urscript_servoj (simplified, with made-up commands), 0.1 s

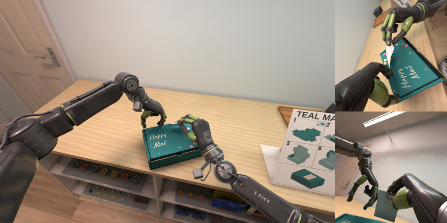R joints 18 37 -48 112 -81 -24 134, 512 -54 1027, 72 62 -33, 45 -4 89, 0, tips 16 45 122, 23 55 126, 6 54 125, -10 43 56, -22 42 51. L joints 75 25 -71 76 85 -73 -25, 550 66 982, -6 16 -98, -32 93 17, 51, tips 15 -14 124, 24 -80 125, 6 -79 125, -10 -40 66, -22 -39 60. Torso joints 471. Base. Head 0 41. Camera 108 0 1448, 75 0 -66, 0 -100 0
right: servoj([0.3226, 0.6518, -0.8320, 1.9513, -1.4123, -0.4217, 2.3408])
right: rq_move(255)
right: set_thumb([0.016, 0.045, 0.122])
right: set_index([0.023, 0.055, 0.126])
right: set_middle([0.006, 0.054, 0.125])
right: set_ring([-0.010, 0.043, 0.056])
right: set_little([-0.022, 0.042, 0.051])
left: servoj([1.3085, 0.4375, -1.2457, 1.3193, 1.4766, -1.2785, -0.4280])
left: rq_move(120)
left: set_thumb([0.015, -0.014, 0.124])
left: set_index([0.024, -0.080, 0.125])
left: set_middle([0.006, -0.079, 0.125])
left: set_ring([-0.010, -0.040, 0.066])
left: set_little([-0.022, -0.039, 0.060])
set_torso([0.471])
set_base([0.000, 0.000, 0.0000])
set_head([-0.0005, 0.7199])

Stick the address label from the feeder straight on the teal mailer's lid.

right: servoj([0.4063, 0.7001, -0.9145, 1.8599, -1.7310, -0.4137, 2.7111])
right: set_thumb([0.017, 0.058, 0.117])
right: set_index([0.021, 0.046, 0.122])
right: set_middle([0.005, 0.046, 0.121])
right: set_little([-0.021, 0.042, 0.051])
left: servoj([1.3261, 0.4397, -1.2696, 1.3173, 1.4952, -1.2667, -0.4260])
left: rq_move(121)
left: set_index([0.024, -0.079, 0.125])
left: set_little([-0.022, -0.039, 0.059])
set_torso([0.469])
set_head([0.0016, 0.7202])
